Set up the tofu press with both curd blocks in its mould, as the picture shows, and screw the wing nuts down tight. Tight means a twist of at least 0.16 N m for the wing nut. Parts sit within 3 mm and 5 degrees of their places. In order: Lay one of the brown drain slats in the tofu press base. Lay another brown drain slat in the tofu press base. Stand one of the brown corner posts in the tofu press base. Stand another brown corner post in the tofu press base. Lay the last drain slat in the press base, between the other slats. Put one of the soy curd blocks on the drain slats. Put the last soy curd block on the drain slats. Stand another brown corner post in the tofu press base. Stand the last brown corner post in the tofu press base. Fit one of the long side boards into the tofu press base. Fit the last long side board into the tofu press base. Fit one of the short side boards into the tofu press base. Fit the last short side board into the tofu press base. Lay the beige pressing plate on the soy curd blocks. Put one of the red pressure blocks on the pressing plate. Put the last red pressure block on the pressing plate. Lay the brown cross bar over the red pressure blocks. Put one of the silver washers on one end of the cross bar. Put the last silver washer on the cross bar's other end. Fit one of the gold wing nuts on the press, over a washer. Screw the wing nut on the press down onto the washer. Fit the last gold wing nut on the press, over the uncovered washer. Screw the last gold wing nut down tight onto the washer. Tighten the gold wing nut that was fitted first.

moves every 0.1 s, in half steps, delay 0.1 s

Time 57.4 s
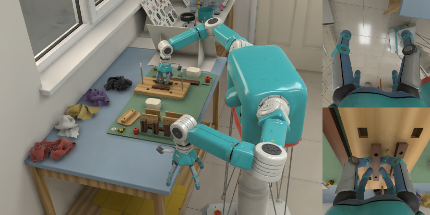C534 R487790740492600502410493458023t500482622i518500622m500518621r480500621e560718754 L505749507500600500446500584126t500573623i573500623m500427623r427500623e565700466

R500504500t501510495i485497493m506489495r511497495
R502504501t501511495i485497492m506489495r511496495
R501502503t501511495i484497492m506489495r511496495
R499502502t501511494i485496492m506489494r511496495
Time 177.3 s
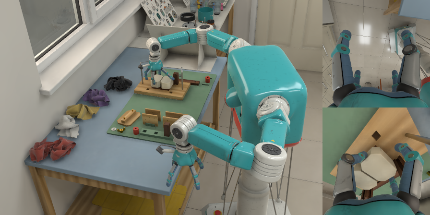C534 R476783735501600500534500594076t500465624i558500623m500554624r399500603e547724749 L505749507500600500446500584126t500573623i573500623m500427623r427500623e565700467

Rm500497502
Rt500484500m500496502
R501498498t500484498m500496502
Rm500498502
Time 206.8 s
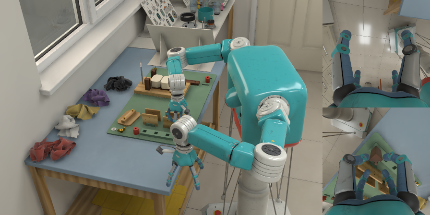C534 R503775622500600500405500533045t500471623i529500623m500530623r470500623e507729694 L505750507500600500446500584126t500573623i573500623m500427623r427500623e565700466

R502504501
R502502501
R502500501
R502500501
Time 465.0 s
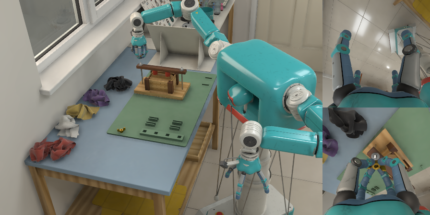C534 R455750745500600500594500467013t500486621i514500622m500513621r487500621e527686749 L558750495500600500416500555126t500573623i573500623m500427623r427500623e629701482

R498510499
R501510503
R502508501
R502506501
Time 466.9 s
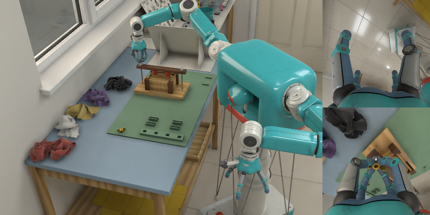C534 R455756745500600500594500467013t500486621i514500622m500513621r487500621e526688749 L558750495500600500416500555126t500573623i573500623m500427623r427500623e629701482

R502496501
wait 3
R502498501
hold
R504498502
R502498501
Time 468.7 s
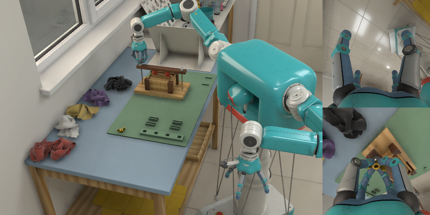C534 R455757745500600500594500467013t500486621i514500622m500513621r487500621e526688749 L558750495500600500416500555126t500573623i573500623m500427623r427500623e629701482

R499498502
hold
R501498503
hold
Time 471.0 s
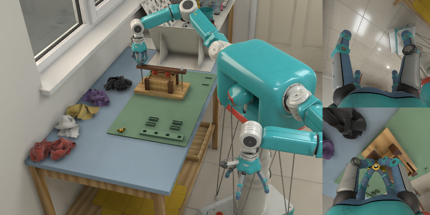C534 R455759745500600500594500467012t500487621i513500621m500512621r488500620e526688749 L558750495500600500416500555126t500573623i573500623m500427623r427500623e629701482

R502498501500518500500i490499495m501486492r515498491
R502498501500536500500i490499495m501486492r515498491
R502498501500560500500i490498495m501486492r515498491
R502500501498580499500i490498495m501486492r515498491
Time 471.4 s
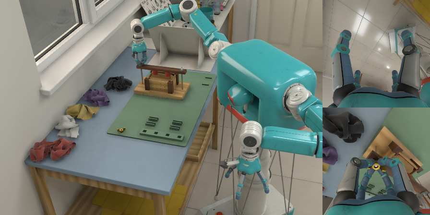C534 R455759745500600500582500443012t500487621i513500621m500512621r488500620e525688749 L558750495500600500416500555126t500573623i573500623m500427623r427500623e629701482

R502498501500590500500i490498495m501486492r515498491
R502498501500592500500i490498495m502486492r515498491
R502498501500592500500i490498495m502486492r515498491
R502498501500592500500i490498495m502486492r515498491
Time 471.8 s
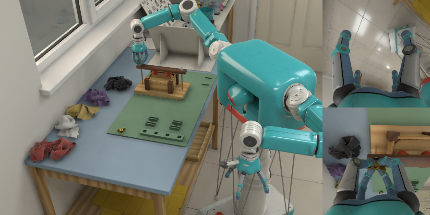C534 R455759745500600500528500404012t500487621i513500621m500512621r488500620e525688749 L558750495500600500416500555126t500573623i573500623m500427623r427500623e629701482

R504498502500592500500i490498495m502486492r515498491
R504498502500590500500i490498495m502486492r515498491
R504498502500592500500i490498495m502486491r515498491
R504498502500592500500i490498495m502486491r515498491
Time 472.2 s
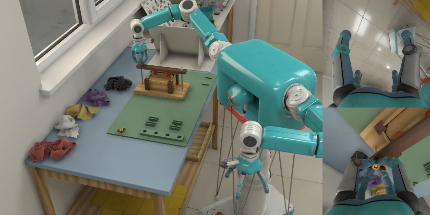C534 R455759745500600500460500408012t500487621i513500621m500512621r488500620e525688749 L558750495500600500416500555126t500573623i573500623m500427623r427500623e629701482

R504498500500592500500i490498495m502486491r515498491
R504498500500592500500i490498495m502485492r515498491
R503498499500590500500i490498495m502485492r515498491
R503496499500590500500i490498496m502485492r515498491
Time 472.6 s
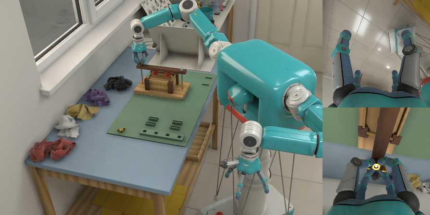C534 R455759745500600501411500454012t500487621i513500621m500513621r488500620e525688749 L558750495500600500416500555126t500573623i573500623m500427623r427500623e629701482

R503498499500592500500i490498496m502485492r515498491
R503498499500592500500i490498495m502485491r515498491
R503498499500592500500i490498495m502485491r515498491
R503498499499592502500i490498495m502485491r515498491
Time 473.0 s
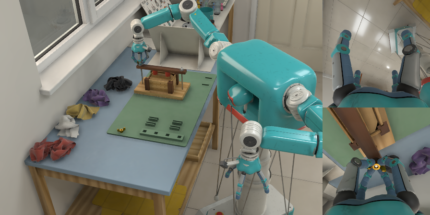C534 R455759745500600501402500521012t500487621i513500621m500513621r488500620e525688749 L558750495500600500416500555126t500573623i573500623m500427623r427500623e629701482

R503496499499592502500i490498495m502485491r515498491
R503498499500592500500i490498495m502485492r515498491
R503498499498592499500i490498495m502485492r515498491
R503496499500592500500i490498495m502485492r515498491
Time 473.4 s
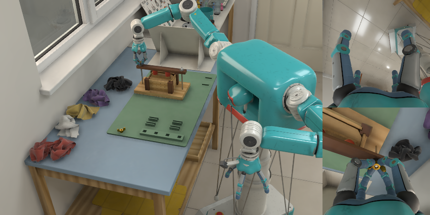C534 R455759745500600500439500579012t500487621i513500621m500513621r488500620e525687748 L558750495500600500416500555126t500573623i573500623m500427623r427500623e629701482

R503498499500590500500i490498495m502485491r515498491
R503498499500590500500i490498495m502485491r515498491
R503496499500592500500t500510495i490498495m502485491r515498491
R503498499500592500500i490498495m502485491r515498491
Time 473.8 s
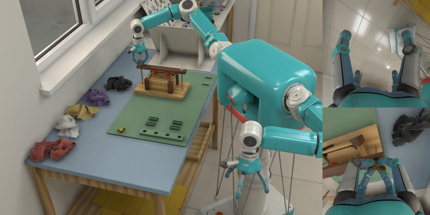C534 R455759745500600501502499600012t500487621i513500622m500513621r488500620e525687748 L558750495500600500416500555126t500573623i573500623m500427623r427500623e629701482

R503498499500592500500i490498495m502485491r515498491
R503496499500592500500i490499495m502485492r515498491
R503498499500592500500i489499495m502485492r515498491
R503498499499592502500i489499495m502485492r515498491
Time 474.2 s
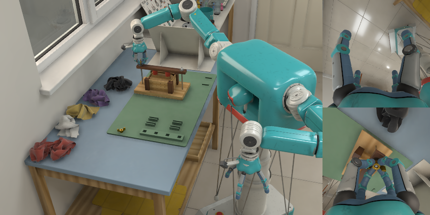C534 R455759745501600500566499576012t500487621i513500622m500512621r488500620e525687748 L558750495500600500416500555126t500573623i573500623m500427623r427500623e629701482

R502496501499576502500t500510494i490499495m502485492r515498492
R502498501500542500500i489498495m502486492r515498492
Ri489498495m502486492r515498492
Ri489498495m502486492r515498491
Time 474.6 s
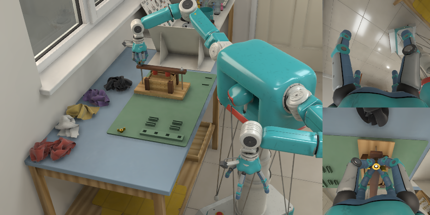C534 R455759745500600500588500548012t500487621i513500622m500512621r488500621e525687748 L558750495500600500416500555126t500573623i573500623m500427623r427500623e629701482

Ri489498495m502486492r515498491
Rt500506497i494499497m501491496r509499495
Rt500501499i499500499m500498499r502500499
Rt500499500i501500500m500501500r499500500
Rt500498500i502500500m500503500r498500500
Rt500497500i503500500m500504500r497500500
Rt500493500i508500500m500507500r493500500
Rt500482501i517500501m500516502r483500502
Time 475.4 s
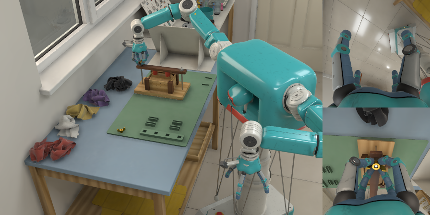C534 R455759745500600500588500548021t500482621i517500622m500517621r484500621e525687748 L558750495500600500416500555126t500573623i573500623m500427623r427500623e629701482

Rt500474501i524500501m500524502r476500502
Rt500472501i528500501m500529502r471500502
Rt500473501i529500501m500531501r470500501
Rt500481501i523500500m500524500r476500500
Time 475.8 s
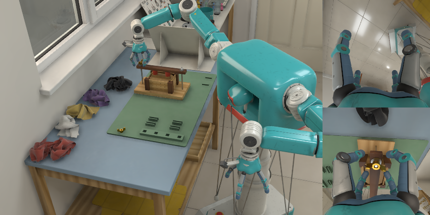C534 R455759745500600500588500548082t500451623i546500624m500546624r454500624e525687748 L558750495500600500416500555126t500573623i573500623m500427623r427500623e629701482

Rt500489500
hold
hold
hold
hold
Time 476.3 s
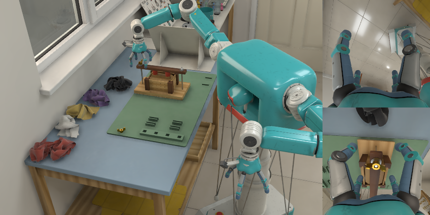C534 R455759745500600500588500548107t500440623i560500623m500560624r440500623e525687748 L558750495500600500416500555126t500573623i573500623m500427623r427500623e629701482

R500494500
R500492500
R502488501
R507486505
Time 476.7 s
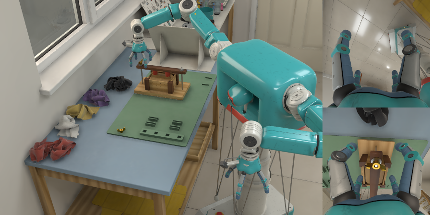C534 R455758745500600500588500548107t500440623i560500623m500560623r440500623e525686748 L558750495500600500416500555126t500573623i573500623m500427623r427500623e629701482

R512486512
R520490520
R525492524
R526494525
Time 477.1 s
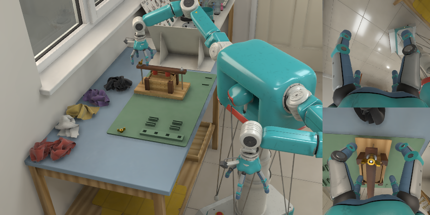C534 R459756749500600500588500548107t500440623i560500623m500560623r440500623e528681747 L558750495500600500416500555126t500573623i573500623m500427623r427500623e629701482

R525494524
R519496521
R514496517
R509496510
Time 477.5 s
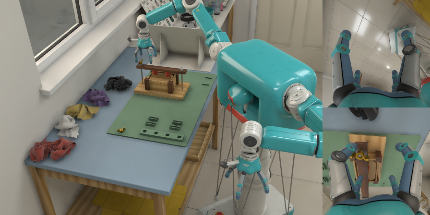C534 R463756754500600500588500548107t500440623i560500623m500560623r440500623e531678746 L558750495500600500416500555126t500573623i573500623m500427623r427500623e629701482

R507496505
hold
hold
hold
R504498506
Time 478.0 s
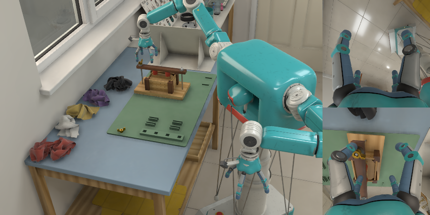C534 R464756754500600500588500548107t500440623i560500623m500560623r440500623e531677746 L558750495500600500416500555126t500573623i573500623m500427623r427500623e629701482

R509498510
R512496512
R513496510
R516498509
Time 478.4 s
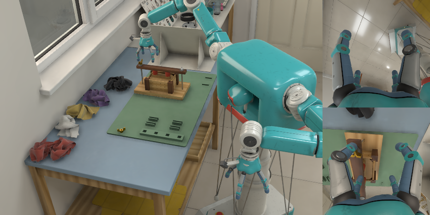C534 R466756756500600500588500548107t500440623i560500623m500560623r440500623e532676745 L558750495500600500416500555126t500573623i573500623m500427623r427500623e629701482

R518498508
R520498504
R519496497
R518498495
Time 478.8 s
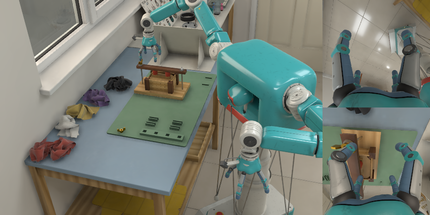C534 R469756757500600500588500548108t500438623i560500623m500560623r440500623e535673744 L558750495500600500416500555126t500573623i573500623m500427623r427500623e629701482

R516498489
R515496487t500502500
R515496487
R511496485t500503501
